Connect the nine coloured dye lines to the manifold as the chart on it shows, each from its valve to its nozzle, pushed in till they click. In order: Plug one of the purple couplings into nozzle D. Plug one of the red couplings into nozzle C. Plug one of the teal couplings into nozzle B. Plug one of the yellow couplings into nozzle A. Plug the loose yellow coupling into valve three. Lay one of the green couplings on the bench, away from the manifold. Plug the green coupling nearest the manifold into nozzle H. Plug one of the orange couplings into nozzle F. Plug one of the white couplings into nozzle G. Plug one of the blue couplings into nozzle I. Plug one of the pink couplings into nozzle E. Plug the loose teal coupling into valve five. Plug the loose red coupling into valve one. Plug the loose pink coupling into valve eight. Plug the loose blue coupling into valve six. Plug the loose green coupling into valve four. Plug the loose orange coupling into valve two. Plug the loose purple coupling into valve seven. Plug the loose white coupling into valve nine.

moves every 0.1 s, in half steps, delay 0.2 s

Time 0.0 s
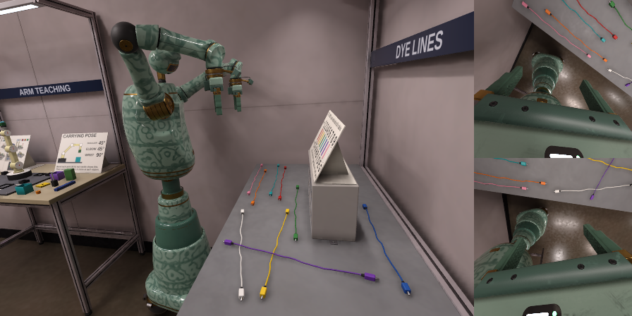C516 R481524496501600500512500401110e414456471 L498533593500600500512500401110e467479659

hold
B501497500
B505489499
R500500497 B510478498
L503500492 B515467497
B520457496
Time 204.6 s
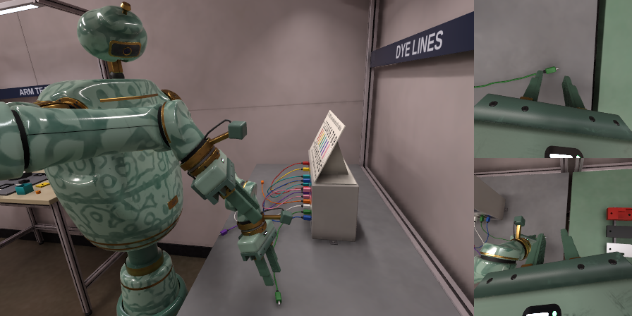C516 R506557352561579501502500400030e423507298 L514615376530593478445498416038e478568457

L503512502489534492500
L503512502487534490500
L502510504487534490500
L500510503488532489500
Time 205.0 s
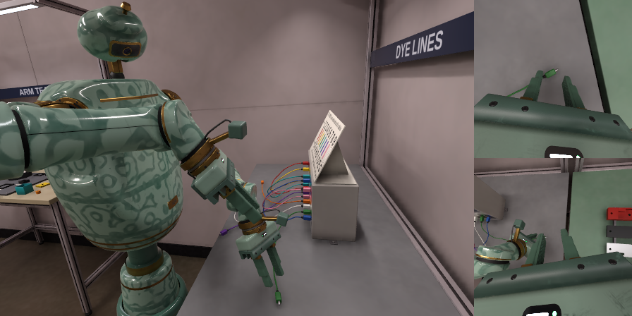C516 R506557352561579501502500400030e423507298 L515617376529589465428496430038e480571466

L500510503488532489500
L500510503489534492500
L502512504489534492500
L503522500489530492500
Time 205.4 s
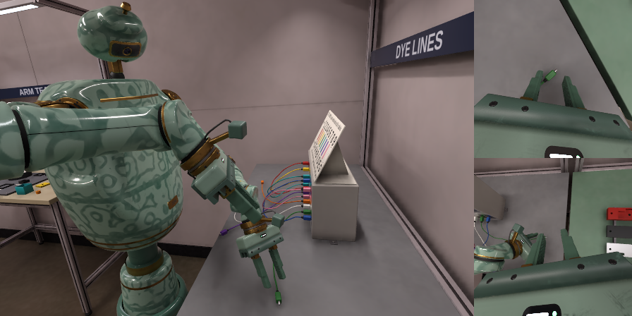C516 R506557352561579501502500400030e423507298 L515620377525583450412498453038e483572474

L502534494490524493500
L502538494495514496500
L502532494
L500518497
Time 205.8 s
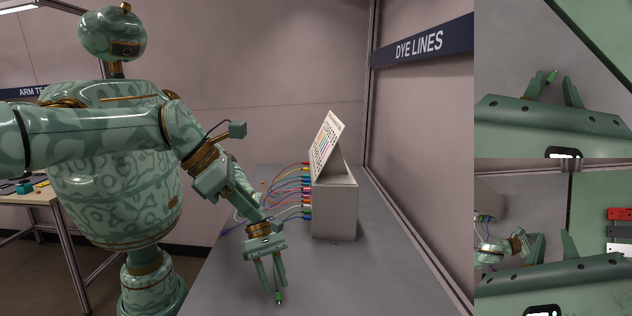C516 R506557352561579501502500400030e423507298 L516626376521579442406500465038e483572477

hold
hold
hold
L500498500500500500462
hold
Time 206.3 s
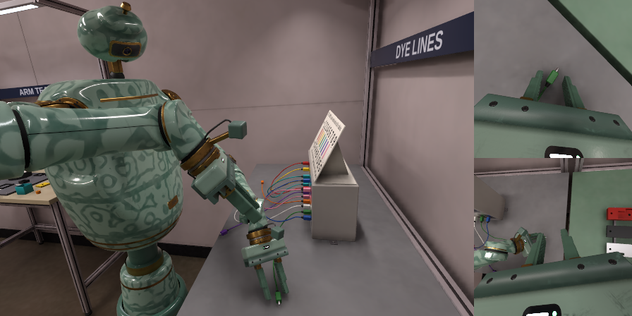C516 R506557352561579501502500400030e423507298 L516628376521579442406499466038e483572476

hold
hold
L499496502
L496476512500494500500
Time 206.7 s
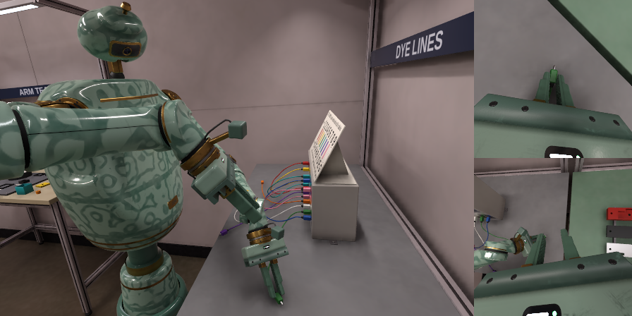C516 R506557352561579501502500400030e423507298 L516628376521579442406499466013e483572476

L494456528500488500500
L489450559500482500500e502510564
L484454585500480500500
L482464601500480500500
